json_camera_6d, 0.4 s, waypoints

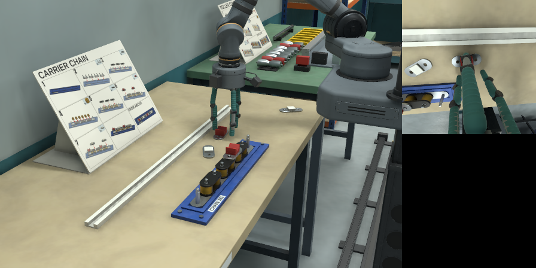R 83 -22 1588, -1 92 38, -30 -37 88, 64. Base. Camera 1471, 0 -92 -39
{"arm": {"position": [0.083, -0.022, 1.588], "rotation": [-0.955, 0.109, -0.275, -0.296, -0.369, 0.881], "gripper": 0.064}, "base": [0.000, 0.000, 0.000]}

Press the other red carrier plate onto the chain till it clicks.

{"arm": {"position": [0.074, -0.017, 1.590], "rotation": [-0.977, 0.083, -0.198, -0.214, -0.376, 0.901], "gripper": 0.064}, "base": [0.000, 0.000, 0.000]}
